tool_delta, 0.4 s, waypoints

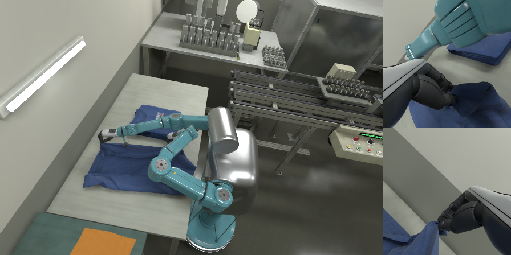R -437 1112 850, -55 84 -4, -83 -55 -5, 0, tips 14 39 125, 22 48 125, 4 48 126. L 16 1042 809, 0 100 0, 88 0 -47, 0, tips 15 -37 124, 22 -51 126, 5 -51 124. Base. Camera 1219, 9 73 68, 99 -13 0

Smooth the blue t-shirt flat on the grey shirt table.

R500498503501500500500t505533485i496480490m501489494 L501502512500500498500t504471487i497519491m500507496 B499500500
